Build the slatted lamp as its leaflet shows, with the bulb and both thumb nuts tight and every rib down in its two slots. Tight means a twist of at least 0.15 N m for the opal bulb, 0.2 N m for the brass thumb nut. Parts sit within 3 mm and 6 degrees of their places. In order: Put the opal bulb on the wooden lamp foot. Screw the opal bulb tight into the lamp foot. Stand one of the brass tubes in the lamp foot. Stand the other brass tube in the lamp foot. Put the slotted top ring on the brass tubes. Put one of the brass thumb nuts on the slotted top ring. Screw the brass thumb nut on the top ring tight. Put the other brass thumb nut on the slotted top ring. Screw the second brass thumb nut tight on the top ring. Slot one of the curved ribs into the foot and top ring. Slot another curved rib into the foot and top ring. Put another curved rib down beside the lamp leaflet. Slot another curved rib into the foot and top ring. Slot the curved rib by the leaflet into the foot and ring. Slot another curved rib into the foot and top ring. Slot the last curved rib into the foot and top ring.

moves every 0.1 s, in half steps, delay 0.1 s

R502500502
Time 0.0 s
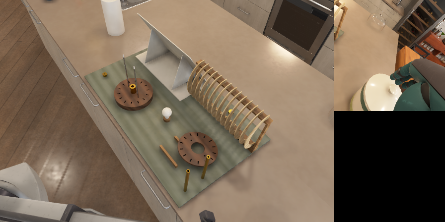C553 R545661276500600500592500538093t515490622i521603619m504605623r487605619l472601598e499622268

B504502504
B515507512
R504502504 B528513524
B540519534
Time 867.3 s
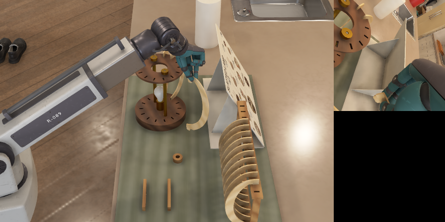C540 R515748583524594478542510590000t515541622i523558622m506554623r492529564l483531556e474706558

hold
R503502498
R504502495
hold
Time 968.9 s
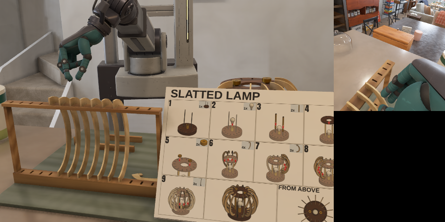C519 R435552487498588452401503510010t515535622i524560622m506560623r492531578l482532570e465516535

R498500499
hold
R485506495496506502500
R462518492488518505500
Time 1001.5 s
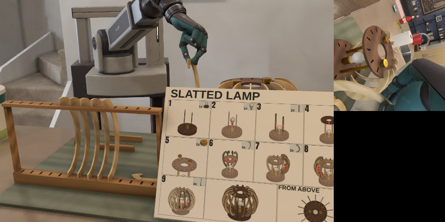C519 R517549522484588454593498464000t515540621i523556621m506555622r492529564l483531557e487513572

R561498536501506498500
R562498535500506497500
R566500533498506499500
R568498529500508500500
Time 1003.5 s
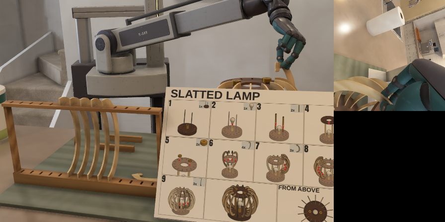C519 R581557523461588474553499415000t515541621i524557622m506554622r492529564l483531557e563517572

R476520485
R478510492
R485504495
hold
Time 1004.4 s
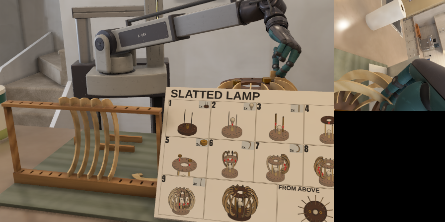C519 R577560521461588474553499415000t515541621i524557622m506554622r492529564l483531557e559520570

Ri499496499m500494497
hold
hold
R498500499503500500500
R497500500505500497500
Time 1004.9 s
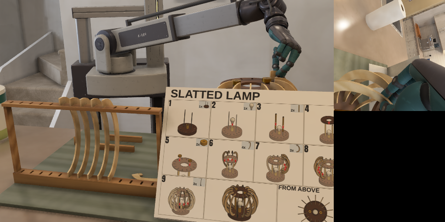C519 R577560521461588474553499415000t515541621i523557622m506554622r492529564l483531557e559520570

R497500500507500495500
R496500499505500497500
R497500497504500498500
hold
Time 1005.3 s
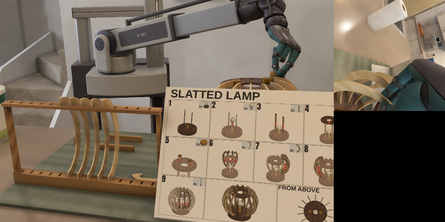C519 R577561521463590478553501415000t515541621i523557622m506554622r492529564l483531557e558519569

hold
R498500499
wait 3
R498500496
R498502496
R498504496
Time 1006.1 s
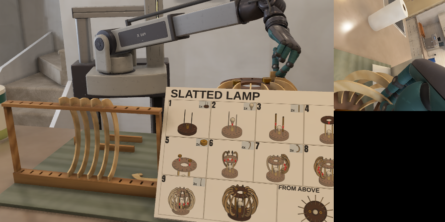C519 R577561521463590478553501415000t515541621i523557622m506554622r492529564l483531557e559519568

R498504496
R498504496
R497504497
R498504499
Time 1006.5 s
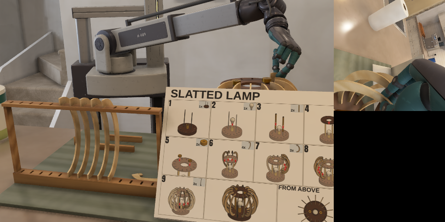C519 R577562521463590478553501415000t515541621i523557622m506554622r492529564l483531557e559520568

R498504499
R500504497
R498504496
R497504497
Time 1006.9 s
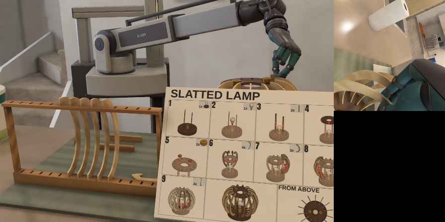C519 R578563521463590478553501415000t515541621i523556622m506554622r492529564l483531557e559521568

R498506499
hold
R497502497
hold
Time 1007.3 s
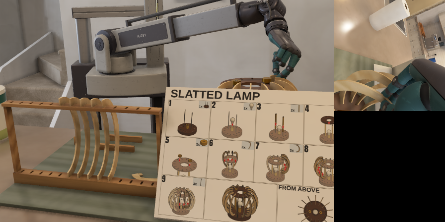C519 R578564521463590478553501415000t515542620i523556621m506553621r492529563l483531557e559522568

hold
Rt500507497i500497499
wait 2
Rt500504499i499498500m500498499
Rt501500500i499500500m500501500
Rt500499500i500501500
Rt500498500i500502500m500502500r500500501l500500501
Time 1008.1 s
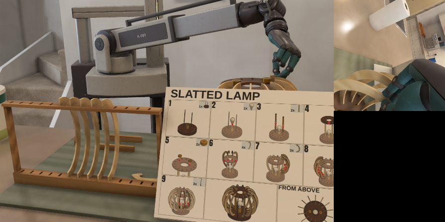C519 R578564521463590478553501415000t516542620i523556622m506553621r492529563l483531557e559522568

Rt500498500i500502501m500502500
Rt500498500i500502500m500502500
Rt499495501i500504501m500505501r500500506l500500506
Rt499494502m500506502r499501508l499501507
Rt499494501r499501509l499501507
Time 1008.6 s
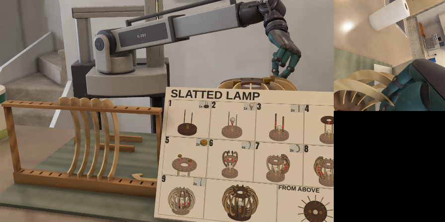C519 R578564521463590478553501415008t515537621i523561622m506559622r492529571l482531563e559522568

Rt500496501i501502500m500503501r499501507l500501506
Rt500497501r500501504l500500505
Rr500501503
Rl500500502
Rm500501500l501501502
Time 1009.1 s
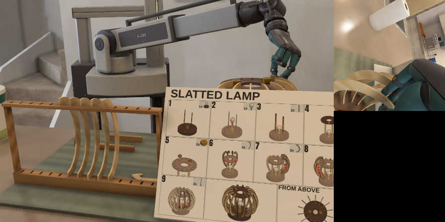C519 R578564521463590478553501415014t515533622i524562623m506562623r492531577l482532570e559521568

hold
R498500496
R500498497
hold
R498498499
hold
Rr500500501
hold
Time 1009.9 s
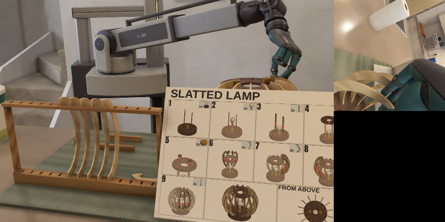C519 R578563521463590478553501415014t515533622i524562623m506562623r492531578l482533570e559521568

hold
R497498500
R495498503
R495498503
R496498502
R497498500
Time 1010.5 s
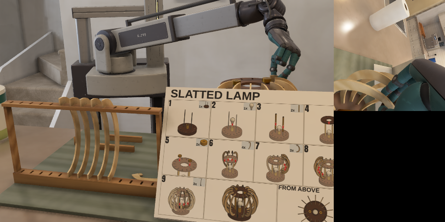C519 R577563522463590478553501415014t515533622i524562623m506562623r492531578l482533570e559521569

hold
hold
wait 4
R500490497
R502478494
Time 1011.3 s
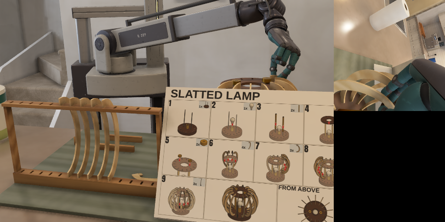C519 R578562522463590478553501415014t515533622i524562623m506562623r492531578l482533570e559520569

R500460494500498500500
R489448491503496500500
R462448483507492501500
R433458474510488503500
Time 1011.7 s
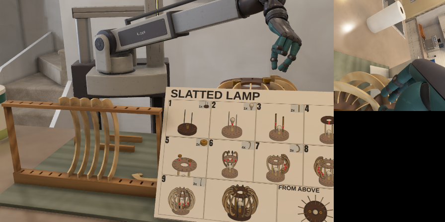C519 R573552519463591479556504418014t515533622i524562623m506562623r492531578l482533570e556511567

R417472468510484503500
R414484466510482503500
R414488466509482502500
R412490467509482502500t500502500i500498500m500499500
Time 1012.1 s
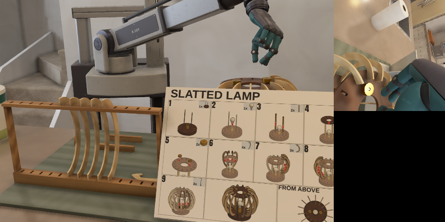C519 R558549514464591481565510425014t515533622i524562623m506562623r492531578l482533570e538506559

R414494469507484501500t501504499r500500499
R412496467507484501500t501508498i499495499m500496499r500500497l500499498
R411496466506482500500t500500499i500499500m501500500r500501500l499500500
R409494465506482500500t500498501m500499500l500500501
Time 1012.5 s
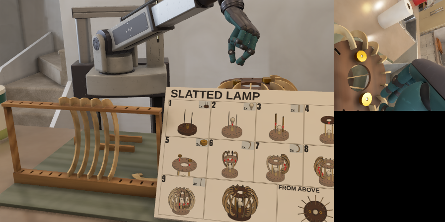C519 R540548508466592481574514434005t516539621i524559622m506560622r492531577l482532569e520505552

R409494465503484500500r500500501
R411496463503484500500
R412498464501484498500
R412500464500482497500
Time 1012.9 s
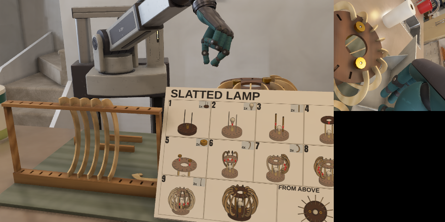C519 R521547501469593478582514444010t515535622i524560622m506560623r492531578l482532571e501504545

R411500466500482497500
R411502466497484497500
R409502467497486497500
R408502469495486496500
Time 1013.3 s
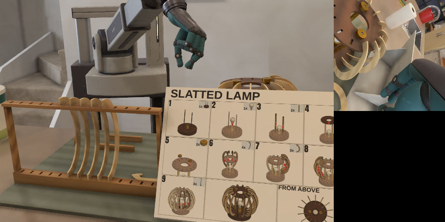C519 R503547494474593473588511455010t515535622i524560622m506560623r492531578l482532571e482505539

R408502466495484496500
R412504464494486498500
R411508463493486496500
R411512463491486495500
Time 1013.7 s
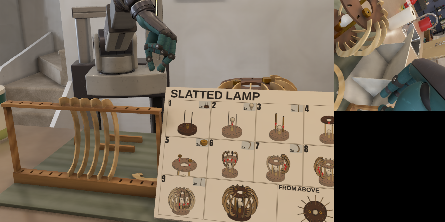C519 R485548487480592466593507464010t515535622i524560622m506560623r492531578l482532571e463507533

R412514464490486497500
R413516463490488497500
R417522461490490497500
R423530458490492497500
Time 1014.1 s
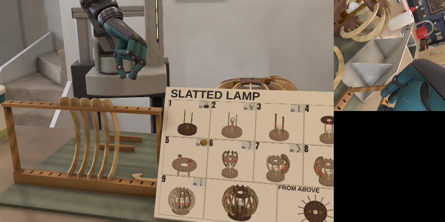C519 R466552478487589457596501474010t515535622i524560622m506560623r492531578l482532571e446512528

R446538462494494498500
R472540468496496499500
R491530479
R496522489
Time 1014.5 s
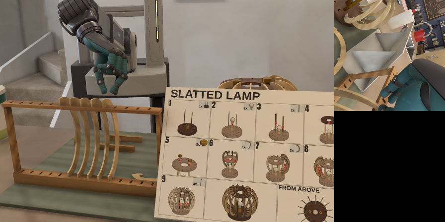C519 R460559473489588454597500476010t515535622i524560622m506560623r492531578l482532571e438519523

R498510496
hold
hold
hold
R500504500
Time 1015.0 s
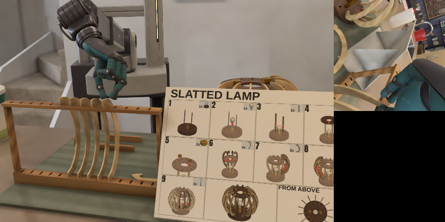C519 R460560472489588454597500476010t515535622i524560622m506560623r492531578l482532571e438520523

R500508500503502500500
R500510497
R498510496500500500500
R498510493
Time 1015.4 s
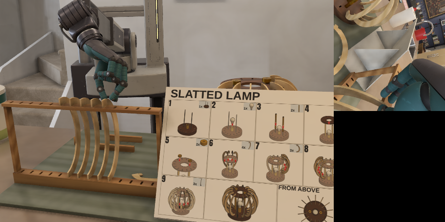C519 R460562472488588455597500475010t515535622i524560622m506560623r492531578l482532571e438521522

R497510495
R497508495
R497506497
hold
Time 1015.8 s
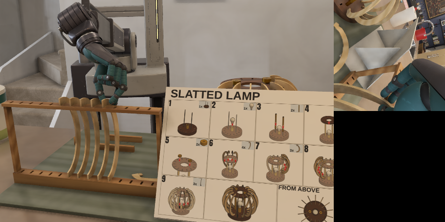C519 R460564471488588455597500475010t515535622i524560622m506560623r492531578l482532571e438523522

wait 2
Rt500502500i500498500m500498501
Rt501505498i499497499m500498499r500500499l500500499
Rt501510497i499495499m500496499r500499496l501499497
Rt501513495i499494498m500495497l501499496
Rr500499496l502499496
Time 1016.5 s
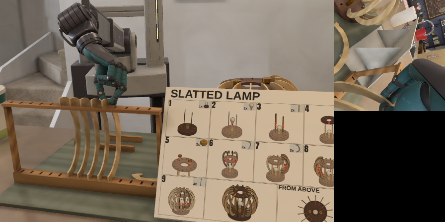C519 R460564471488588455597500475002t516540621i523557622m506557622r492531576l482532569e438523522

Rt501509497r500499496l502499496
Rr500499496l501499496
Rr500499496l501499496
Rr500499496l501499496
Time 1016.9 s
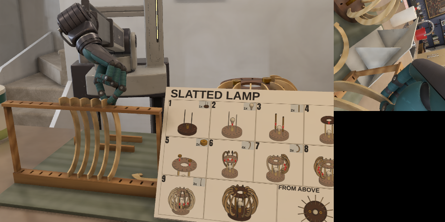C519 R460564471488588455597500475000t516541621i524557621m506556621r492529571l484530562e438523522

Ri499495499r500499496l501500497
Rr500499496l500500498
Rr500499496l500500498
hold
Rr500500497l500501499
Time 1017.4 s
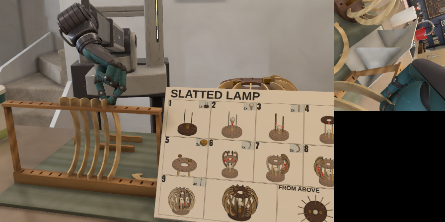C519 R460564471488588455597500475000t516541621i523556621m506556621r492528566l483530558e438523522

hold
hold
Rt501509496m500498500r500501497l500501499
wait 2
R498498499
R498496499
R498492499
R498490499
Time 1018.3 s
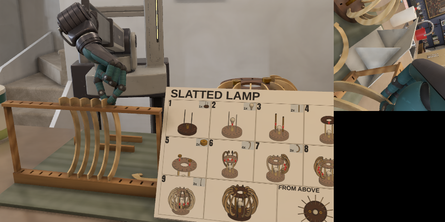C519 R460563471489588455597500475000t516541621i523556621m506556622r492529563l483531556e438522522

R498490499
R498490499
R500490500t501510496i499495498m500497498
hold
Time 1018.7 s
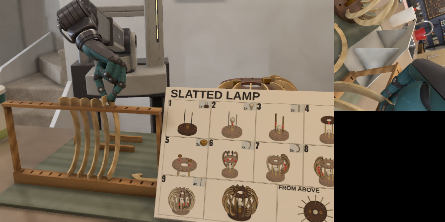C519 R460561471489588455597500475000t516541621i523556621m506556622r492529563l483531556e438520522

hold
hold
R497492497
R497482500
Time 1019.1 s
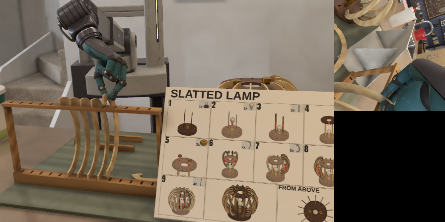C519 R460560471489588455597500475000t516541621i524556621m507556622r492529563l483531556e438520522

R497472500
R498470499
R498474499
R498480499
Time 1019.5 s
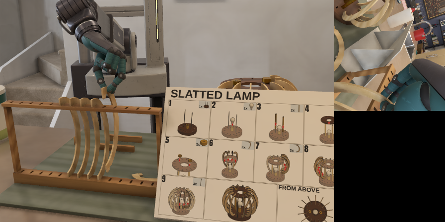C519 R460555471488588455597500475000t516541621i524556621m507556622r492529563l483531556e438515522

R498488499
hold
hold
hold
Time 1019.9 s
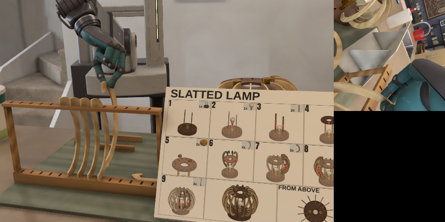C519 R460553471488588455597500475000t516541621i524556621m507556622r492529563l483531556e438514521

hold
R500498506
R503496515
R507492532
R511490546
